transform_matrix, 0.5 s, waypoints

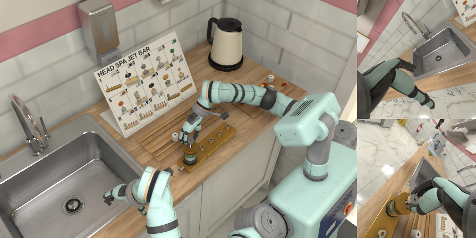R 478 118 142, -1 0 -100, 15 99 0, 20, tips 13 23 104, 21 56 105, 5 56 105. L 356 479 272, 0 1 -100, -91 -42 -1, 81, tips 13 10 103, 18 -89 104, 3 -90 105. Base. Camera -89 690 1118, 50 -46 -73, -68 -73 -1
right matrix: -0.989 0.146 -0.007 0.478 0.146 0.989 0.002 0.118 0.007 0.001 -1.000 0.142; gripper: 0.020; thumb: 0.013 0.023 0.104; index: 0.021 0.056 0.105; middle: 0.005 0.056 0.105
left matrix: 0.419 -0.908 0.005 0.356 -0.908 -0.419 0.006 0.479 -0.004 -0.007 -1.000 0.272; gripper: 0.081; thumb: 0.013 0.010 0.103; index: 0.018 -0.089 0.104; middle: 0.003 -0.090 0.105
base: 0.000 0.000 0.000

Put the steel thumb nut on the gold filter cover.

right matrix: -0.989 0.146 -0.006 0.477 0.146 0.989 0.001 0.118 0.006 0.000 -1.000 0.132; gripper: 0.005; thumb: 0.015 0.037 0.100; index: 0.019 0.048 0.103; middle: 0.005 0.049 0.103
